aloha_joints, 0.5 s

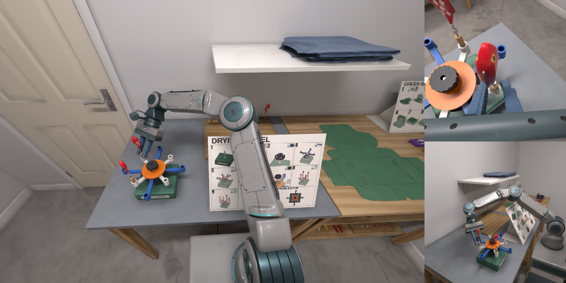R joints -3 53 58 74 0 78 -98, 443 417 141, -58 37 -73, 54 84 1, 23. Torso joints 460. Base. Camera 6 146 616, 72 -4 -69, -5 -100 0
[-0.050, 0.932, 1.016, 1.286, -0.006, 1.364, -1.711, 0.21, 0.460, 0.000, 0.000, 0.000]

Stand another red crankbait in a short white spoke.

[-0.047, 0.930, 1.016, 1.246, -0.007, 1.406, -1.713, 0.19, 0.460, 0.000, 0.000, 0.000]
